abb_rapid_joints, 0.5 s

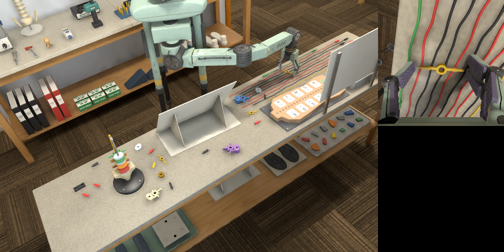R joints -72 92 -97 56 -83 85 -12, 114 659 775, 0 -1 -100, 65 76 -1, 92. Torso joints 617. Base. Camera 1751 135 2039, -70 -6 -71, 3 99 -11
MoveAbsJ [-72.0,92.5,-97.3,55.6,-83.4,85.5,-12.4], vmax, fine, tool0;
g_MoveTo 91.8;
Set_torso [617.0];
Set_base [0.0,0.0,0.0];

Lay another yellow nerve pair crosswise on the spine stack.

MoveAbsJ [-71.9,92.4,-97.4,55.6,-83.4,85.3,-12.4], vmax, fine, tool0;
g_MoveTo 78.7;
Set_base [0.1,-0.2,0.0];
